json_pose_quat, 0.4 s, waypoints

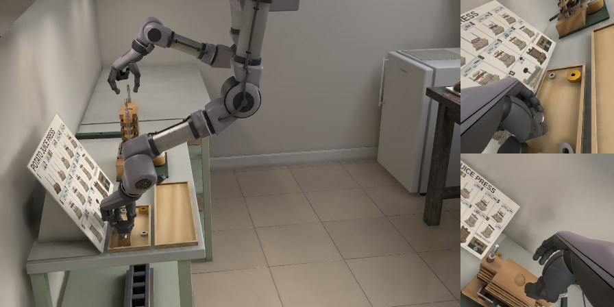R 401 -292 294, -1 0 -100, 100 -2 -1, 44, tips 15 17 124, 23 76 125, 5 76 125, -11 40 66, -27 38 59. L 418 174 23, 0 0 -100, -70 71 0, 20, tips 15 -29 125, 22 -62 126, 5 -64 126, -11 -40 66, -27 -38 60. Base. Camera 302 1491 757, -13 -92 -37, -99 15 -2
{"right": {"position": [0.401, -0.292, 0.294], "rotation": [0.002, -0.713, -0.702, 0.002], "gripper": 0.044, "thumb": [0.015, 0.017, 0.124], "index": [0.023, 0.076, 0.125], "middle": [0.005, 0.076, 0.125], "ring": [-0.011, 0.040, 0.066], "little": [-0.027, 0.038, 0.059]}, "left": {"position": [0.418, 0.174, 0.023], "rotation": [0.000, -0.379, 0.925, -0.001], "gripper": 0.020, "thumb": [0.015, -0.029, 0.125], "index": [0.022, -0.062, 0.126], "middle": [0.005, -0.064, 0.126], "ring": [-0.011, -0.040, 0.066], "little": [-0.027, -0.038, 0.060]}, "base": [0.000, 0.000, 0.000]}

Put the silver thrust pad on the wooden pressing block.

{"right": {"position": [0.384, -0.285, 0.284], "rotation": [0.002, -0.678, -0.735, 0.002], "ring": [-0.011, 0.041, 0.066], "little": [-0.027, 0.038, 0.060]}, "left": {"position": [0.418, 0.174, 0.054], "rotation": [0.000, -0.375, 0.927, 0.000], "gripper": 0.001, "thumb": [0.018, -0.060, 0.112], "index": [0.021, -0.047, 0.120], "middle": [0.005, -0.049, 0.118], "ring": [-0.011, -0.040, 0.061], "little": [-0.027, -0.038, 0.057]}}
